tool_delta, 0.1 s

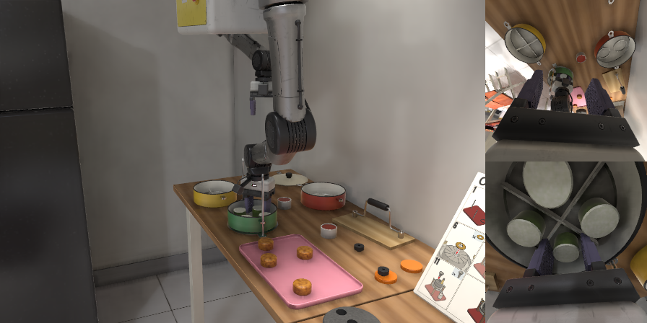R 41 525 1301, 0 100 0, -89 0 45, 45. L 73 260 1537, -3 99 -14, 98 0 -22, 70. Base. Camera 562, 0 27 96, 100 1 0

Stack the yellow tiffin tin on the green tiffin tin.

R500500495 L498497504500500498500
